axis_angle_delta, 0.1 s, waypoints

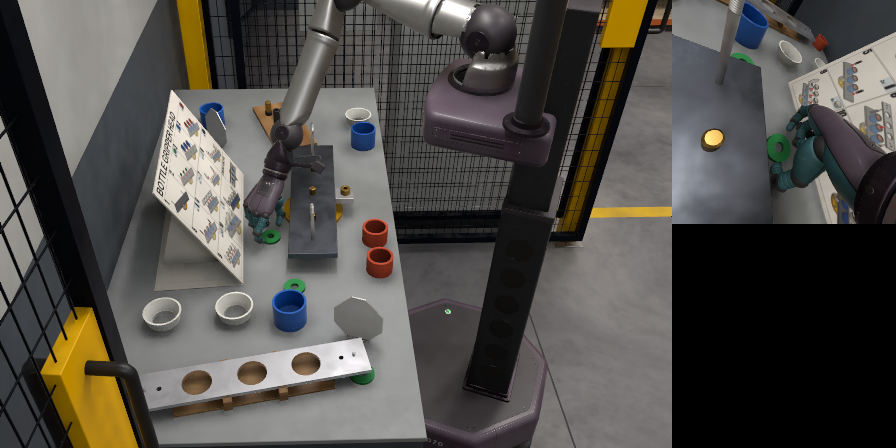R 462 257 17, 0 0 -100, 14 99 0, 37, tips 15 11 113, 15 83 115, 6 43 75, -10 41 66, -21 39 60. Base. Camera -118 1324 1033, 28 -72 -63, -93 -36 0

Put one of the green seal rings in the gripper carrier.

position: 0.0 0.1 -0.4; gripper: 3.7; thumb: 0.0 0.0 0.0; middle: 0.0 0.1 0.0; ring: 0.0 0.0 0.1; little: 0.0 0.0 0.1
